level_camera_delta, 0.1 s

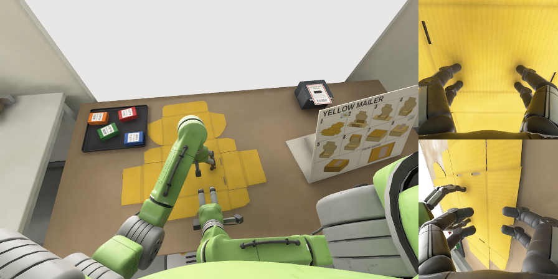R -5 712 162, -10 75 65, 12 66 -75, 44, tips 18 -30 131, 18 30 131, -18 30 131, -18 -30 130. L -49 742 308, 0 100 0, -99 0 -15, 98, tips 18 58 146, 18 -56 146, -18 -57 146, -18 61 146. Base. Camera 1499, 0 87 50, 100 0 0

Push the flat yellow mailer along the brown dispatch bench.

R500506497491500499501t500500500i500500500m500500499r500500500 L497491499499500500495t500500500i500505501m500505501r500497500 B500500500
